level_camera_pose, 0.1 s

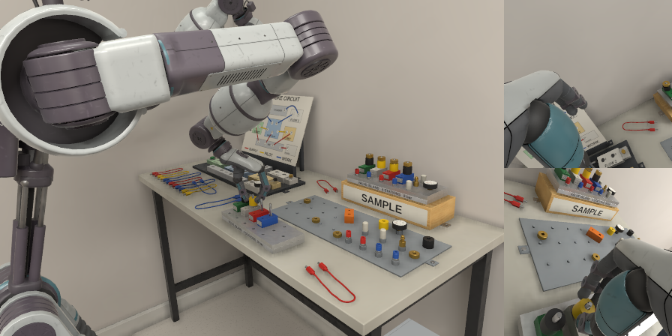R -28 435 1138, 4 100 2, 97 -3 -22, 18, tips 21 39 153, 34 77 154, 9 77 154. L 50 46 1351, 0 100 0, -79 0 -62, 119, tips 22 14 152, 30 -130 154, 6 -130 154. Camera 1372, -2 29 96, 100 7 0
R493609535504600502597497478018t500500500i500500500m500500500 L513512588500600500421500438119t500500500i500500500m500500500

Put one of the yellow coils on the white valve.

R493610535504600502597497478003t501509497i499495499m500497499
